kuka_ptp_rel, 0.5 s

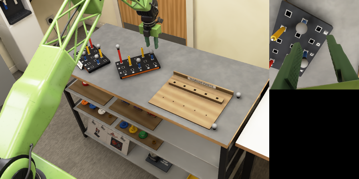R joints -9 65 70 0 45 9, 1053 157 127, 1 0 -100, 0 -100 0, 44. Torso joints 816. Base. Camera -14 -593 1034, 55 49 -68, 54 -83 -15

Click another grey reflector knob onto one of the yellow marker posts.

SET_base({forward -8.9, left -119.9, turn_left 4.97})
